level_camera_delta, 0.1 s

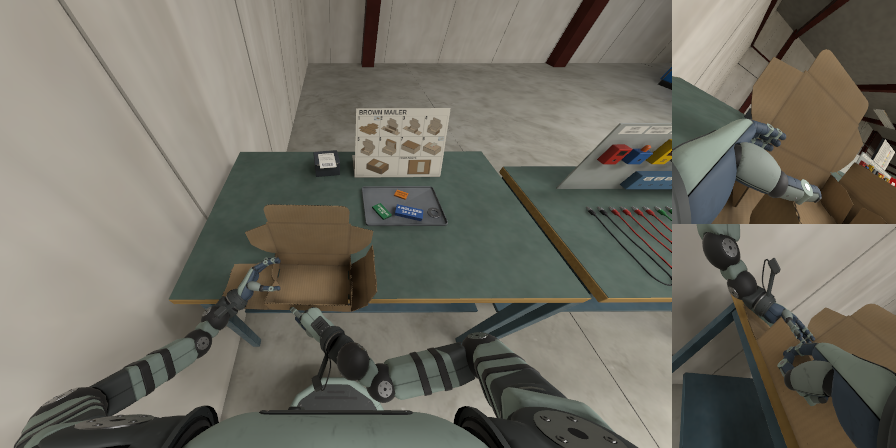R -86 671 197, -31 89 34, -61 -46 65, 0, tips 28 66 79, 23 93 102, 4 34 54, -8 31 50. L -177 609 313, 99 -5 13, 14 24 -96, 73, tips 17 2 105, 18 -84 105, 3 -83 105, -11 -86 102. Base. Head 0 50. Camera 1557, 0 77 64, 100 0 0

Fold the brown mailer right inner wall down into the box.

R499500501500500500500i500503499m500500500r500500500 L500510499502500500503t495504499i500500500m500500500r497502501 B500500500 E499500
